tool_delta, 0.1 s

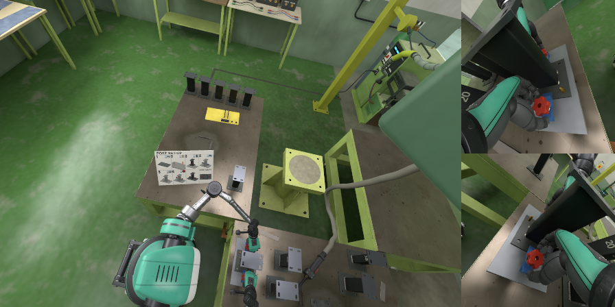R 288 1409 -25, 0 100 0, 26 0 97, 35, tips 15 12 125, 15 81 125, 6 44 74, -10 40 65, -22 40 58. L 321 1409 146, -1 100 1, -22 -1 97, 35, tips 15 -12 124, 15 -80 125, 6 -44 74, -10 -40 65, -22 -40 58. Base. Camera 1475, 12 84 53, 99 -14 0

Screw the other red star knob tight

R501501501500500453500t500500500i500500500m500500500r500500501l500500500 L499500500501500454499t500500500i500501500m500500500r500500501l500500500 B500500500
